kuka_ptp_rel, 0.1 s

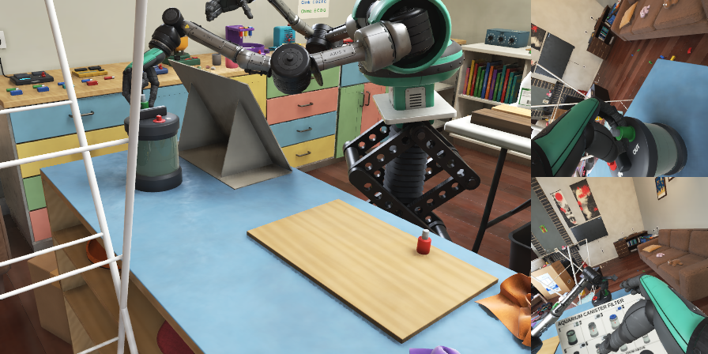R joints 61 46 -27 109 -89 60 -130, 519 -68 394, -14 85 -51, 97 22 12, 96, tips 15 -12 123, 21 106 124, 4 106 125, -13 107 122, -28 104 102. L joints 77 14 -40 55 5 -94 36, 699 260 201, -14 30 -95, -89 -46 -2, 16, tips 14 -29 124, 23 -61 125, 5 -60 125, -10 -43 56, -22 -42 51. Torso joints 224. Base. Camera 309 1463 526, 6 -92 -39, -100 -7 1

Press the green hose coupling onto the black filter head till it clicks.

R: PTP_REL {A1 -0.09, A2 0.13, A3 0.11, A4 0.17, A5 0.06, A6 -0.02, A7 0.05}
L: PTP_REL {A1 0.38, A2 -0.10, A3 0.06, A4 -0.16, A5 0.00, A6 -0.18, A7 -0.19}
L: GRIP(1.6)
